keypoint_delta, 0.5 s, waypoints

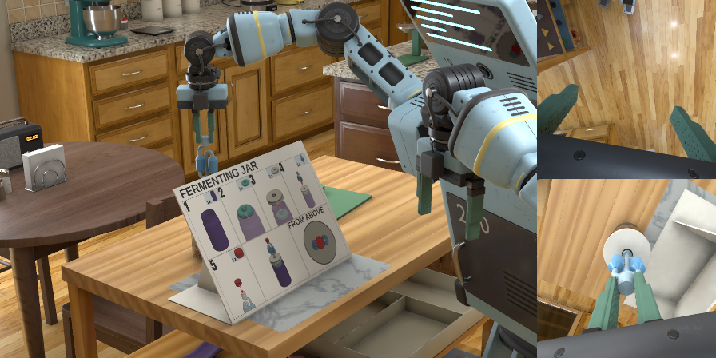R -165 590 1979, 0 100 0, 100 0 -5, 19. L 264 532 1299, 0 100 0, 45 0 -89, 110. Base. Camera 886, -1 33 94, 100 3 0

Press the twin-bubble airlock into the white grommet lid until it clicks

R500510500519500499481500501 L500501500 B500500500
